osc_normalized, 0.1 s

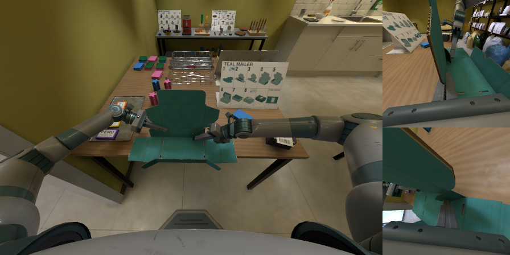R 538 -36 820, 27 70 -66, 0 -69 -73, 0. L 581 144 847, -6 -91 -42, -99 1 10, 3. Base. Head 0 50. Camera 132 0 1402, 64 0 -77, 0 -100 0

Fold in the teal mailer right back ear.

[0.010, 0.006, -0.001, 0.000, -0.018, -0.015, 1.00, 0.000, 0.000, 0.000, 0.000, 0.000, 0.000, 0.98, 0.000, 0.000, 0.000, 0.000, 0.000]
